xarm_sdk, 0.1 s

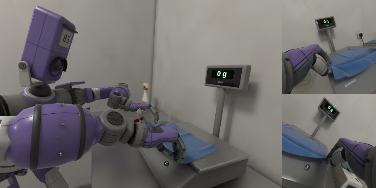R 670 53 1042, 43 32 -84, 68 51 54, 0, tips 14 41 125, 18 51 126, 3 48 125, -12 47 122. L 529 251 1043, 61 -2 -79, -69 -50 -52, 14, tips 15 -34 123, 21 -61 125, 4 -64 125, -13 -63 122. Camera 713 -319 1290, -40 90 -17, 91 41 4
right.set_servo_cartesian([670.2, 52.7, 1041.5, 147.7, -0.1, 126.9])
right.set_gripper_position(0)
right.move_thumb(14.2, 40.9, 124.8)
right.move_index(18.2, 51.5, 125.7)
right.move_middle(2.7, 47.9, 125.5)
right.move_ring(-12.4, 46.7, 122.0)
left.set_servo_cartesian([528.6, 251.1, 1043.3, -146.5, -18.3, -66.1])
left.set_gripper_position(121)
left.move_thumb(15.1, -33.5, 123.5)
left.move_index(20.9, -60.9, 125.2)
left.move_middle(3.7, -63.5, 124.6)
left.move_ring(-13.2, -62.9, 121.9)

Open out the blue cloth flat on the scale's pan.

right.set_servo_cartesian([670.1, 52.6, 1041.5, 147.7, -0.2, 126.9])
right.move_thumb(17.6, 64.4, 114.8)
right.move_index(19.6, 34.9, 118.5)
right.move_middle(4.8, 41.7, 121.5)
right.move_ring(-12.4, 47.5, 122.0)
left.set_servo_cartesian([521.0, 253.3, 1044.9, -150.4, -16.7, -64.9])
left.set_gripper_position(284)
left.move_thumb(14.6, -22.6, 124.4)
left.move_index(21.1, -70.9, 125.0)
left.move_middle(4.0, -70.0, 124.9)
left.move_ring(-12.1, -68.9, 121.9)
